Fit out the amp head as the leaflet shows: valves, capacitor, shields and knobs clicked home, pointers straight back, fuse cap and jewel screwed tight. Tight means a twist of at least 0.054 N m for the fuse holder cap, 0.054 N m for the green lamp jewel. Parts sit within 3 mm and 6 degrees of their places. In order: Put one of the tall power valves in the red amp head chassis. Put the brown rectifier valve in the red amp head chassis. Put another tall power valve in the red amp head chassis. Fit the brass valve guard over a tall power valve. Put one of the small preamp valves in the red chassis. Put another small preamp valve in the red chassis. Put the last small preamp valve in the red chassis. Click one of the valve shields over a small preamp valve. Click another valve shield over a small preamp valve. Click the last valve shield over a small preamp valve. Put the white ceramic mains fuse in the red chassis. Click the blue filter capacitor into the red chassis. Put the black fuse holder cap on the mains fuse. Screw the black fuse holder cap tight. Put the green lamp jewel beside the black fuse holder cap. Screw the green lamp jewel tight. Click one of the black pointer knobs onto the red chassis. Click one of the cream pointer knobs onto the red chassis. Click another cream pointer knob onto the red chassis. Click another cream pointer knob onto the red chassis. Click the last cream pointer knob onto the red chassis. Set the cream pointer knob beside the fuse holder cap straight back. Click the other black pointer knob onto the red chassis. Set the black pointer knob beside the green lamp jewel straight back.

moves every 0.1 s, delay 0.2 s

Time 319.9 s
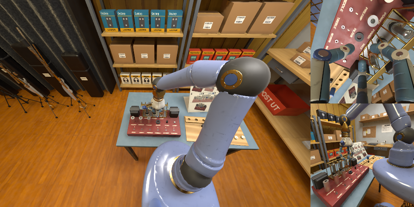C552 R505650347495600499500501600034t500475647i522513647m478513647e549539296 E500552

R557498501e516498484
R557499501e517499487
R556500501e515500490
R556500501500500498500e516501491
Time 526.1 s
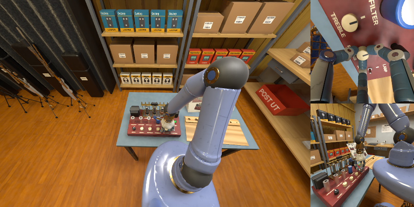C552 R520680329500600499576501565018t500483646i516508646m487509646e545543306 E500552

Rt500507497i490496496m508493496
Rt500499500i500499500m501500500
R500499500i501500500m499500500
R500498500t500499500i501501500m499501500
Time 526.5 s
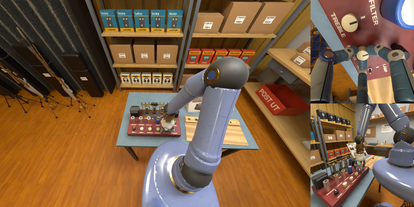C552 R520680329500600499576501565018t500483646i516509646m486509646e545543306 E500552

R500496500t500498499i501501499m498501499
R500492500t500498499i502501499m498501499
R500485500t500497500i503501500m497501500
R500478500i502501500m497501500
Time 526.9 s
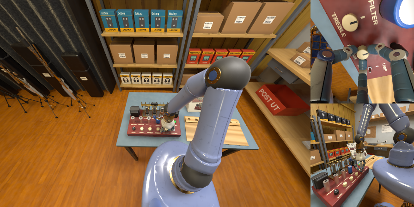C552 R520679329500600500576500564023t500480646i518510646m484511646e545543305 E500552

R500472500t500497501i501501501m497501501
R500470500i500501501
R500485500m498500500
R500502501i500501500
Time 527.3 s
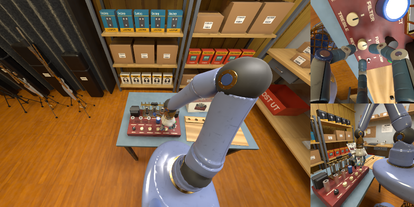C552 R520669329500600500576500564030t500477646i521511646m481512647e547538296 E500552

R500507502m499500500
hold
hold
hold
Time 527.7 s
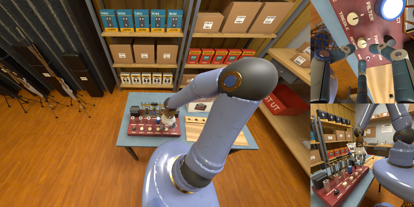C552 R520668329500600499576500565031t500476647i520512646m479512647e548537294 E500552

R509489501500499500500
R520479501500498500500
R536480502500496500500e509492471
R548487504500493500500e513495478
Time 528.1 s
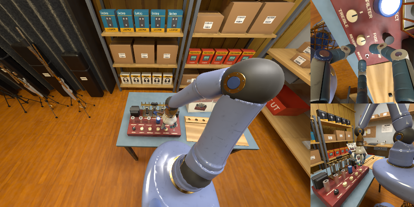C552 R522665329500600500576500565031t500476647i521512646m479512647e548537291 E500552

R554492506500491500500e515498484
R555495505500491499500e517501489
R556497505500490499500e521503492
R556498505500490499500e524505495
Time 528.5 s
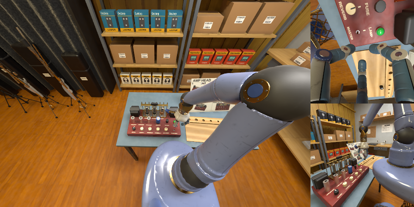C552 R542660332499600500569501573031t500476647i521512646m479512647e553534281 E500552

R556499505500489499500e526507496
R557500505500488498500e528509496
R557500505500488498500
R556500505500488499500
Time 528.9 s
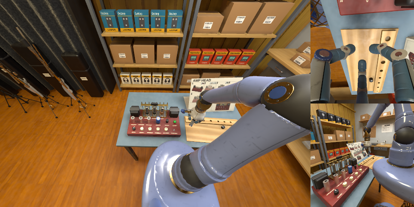C552 R566659334499600500557501582031t500476647i521512646m479512647e563536278 E500552

R555500505500489499500
R556501505500489499500
R556501505500488499500e532518495
R556502505500488499500e532521496
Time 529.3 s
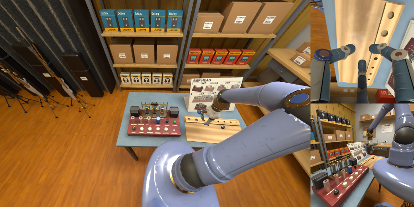C552 R589659336499600500542500591031t500476647i521512646m479512647e576541276 E500552

R556505505500489499500e531523498
R554509506500490498500e530525501
R553516505500490498500
R550522505500491499500
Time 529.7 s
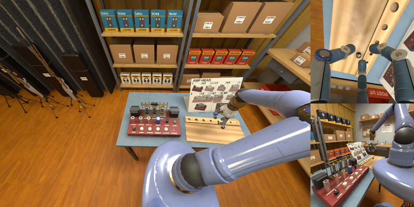C552 R613660338499600500526500597031t500476647i521512646m479512647e590550275 E500552

R541530505500492499500
R531536504500493499500
R518534502501495498500
R508527501501497498500
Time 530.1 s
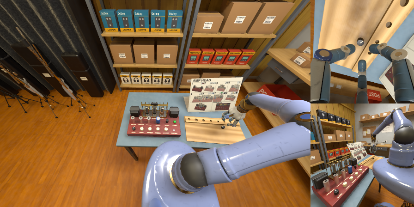C552 R632671340499600500513501599031t500476647i521512646m479512647e602563277 E500552

R502515501
hold
R500501500
hold
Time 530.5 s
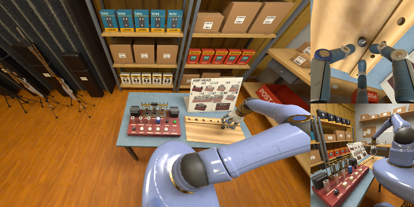C552 R636680340500600500509500600031t500476647i521512646m479512647e607571279 E500552

R500502500
R500509500499499500500e505508501
R499517500
R500523500
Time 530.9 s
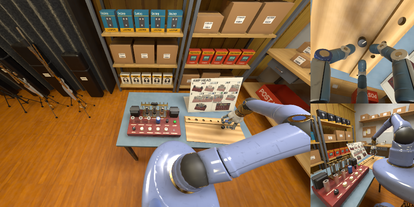C552 R636681340500600500509500600031t500476647i521512646m479512647e607571279 E500552

R500523500
R499519500
R499514500
R500507500
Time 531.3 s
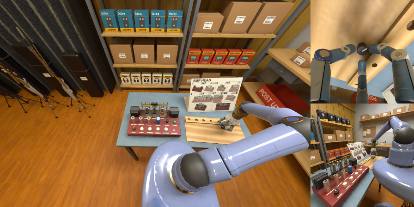C552 R636690340500600499509501600031t500476647i521512646m479512647e610577281 E500552

hold
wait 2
R500500500
hold
R500500500500500501500t500505500i496498500m505498500
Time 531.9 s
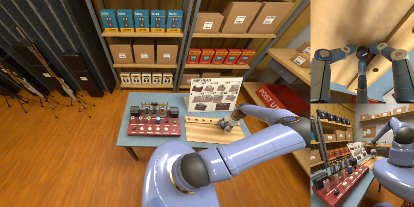C552 R636693340500600500509500600031t500476647i521512646m479512647e611579282 E500552

hold
Rt500505500i496498500m505497500
Rt500505500i496497500m505497500
Rt500505500i496497500m505497500
Rt500502499i497498499m503498498
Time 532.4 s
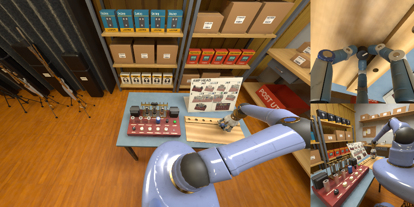C552 R636693340499600500509500600023t500481647i517510647m483510647e611579282 E500552

Rt500506496i492495495m508495494
Rt500510494i487493492m513492491
Rt500511495i486493493m513492493
Ri487493493
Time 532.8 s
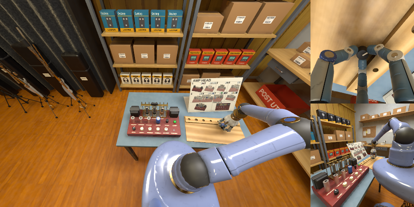C552 R636693340499600500509500600020t500482647i516509647m485509647e611579282 E500552

hold
hold
R499487500500501500500i488492494
R496473500500503500500
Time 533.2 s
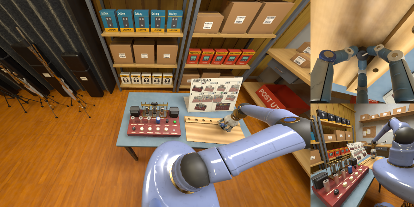C552 R636693340499600500509500600018t500483646i515509646m486509646e611579282 E500552

R489460499500506500500t500507497i493494496m508495497
R481456498500509500500t500508496i492494495m508495496e481466489
R468458496500512500500t500509496i490493495m510494495e476463490
R457466495500514500500t500510495i489492494m512493494e472463493
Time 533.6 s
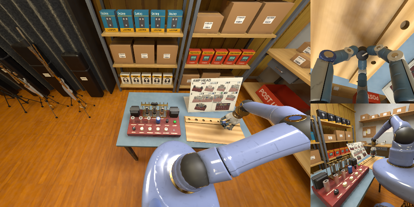C552 R634683340500600500513500599018t500483646i515509646m486509646e607572280 E500552

R450475495500516501500t500511495i488492493m512492493
R446482494499517501500
R444489494499517501500m511492494
R442494494500518501500
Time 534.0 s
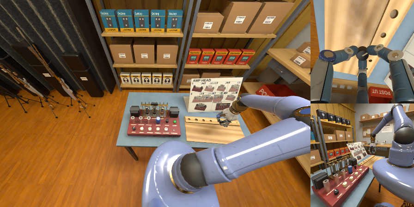C552 R617668338501600500533499594018t500483646i515509646m486509646e595555277 E500552

R442498494500518501500e470481504
R443499494500518501500
R442500494500518502500
R442500494500518502500
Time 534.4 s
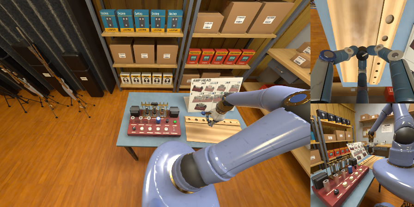C552 R593665335501600500556499583018t500483646i515509646m486508646e581544279 E500552

R442501494500517501500i490492494
R441502494500517501500
R442503494500516501500e475494508
R442505494500515501500
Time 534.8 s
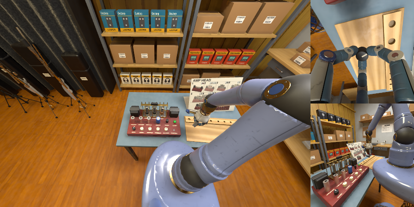C552 R569665333501600500576499566017t500483646i514509645m486508646e566538282 E500552

R446508495500512501500
R451512495500510502500
R465516496500507502500i490491495
R480517498500504501500
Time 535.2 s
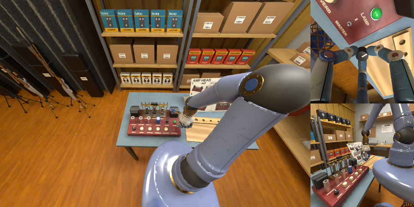C552 R545667330501600500588499548017t500483646i514509645m486508646e555536287 E500552

R491512499500502501500
hold
Rt500509496i492492495m508494496
Rt500508496i494493496m506495497
